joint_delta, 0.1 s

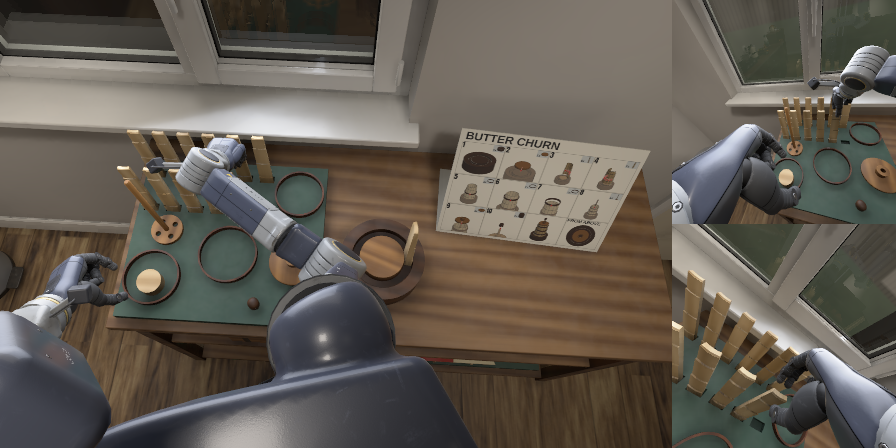R joints 22 35 -50 69 -5 -72 59, 602 -200 221, 0 0 -100, 86 -51 0, 31, tips 15 23 125, 23 69 125, 6 70 125, -10 40 66, -21 39 60. L joints -9 1 -4 127 11 -85 25, 399 61 366, 0 -42 -91, -100 0 0, 29, tips 15 -16 124, 15 -77 126, 6 -43 74, -10 -40 66, -21 -39 59. Torso joints 830. Base. Camera 9 -177 1195, 34 -18 -92, -46 -89 0

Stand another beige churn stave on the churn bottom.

R496494493475493527515499t500500500m500500500l500500500 L500501500501500498500501t500500500i500500500m500500500r500500500l501500500 T499 B500500500
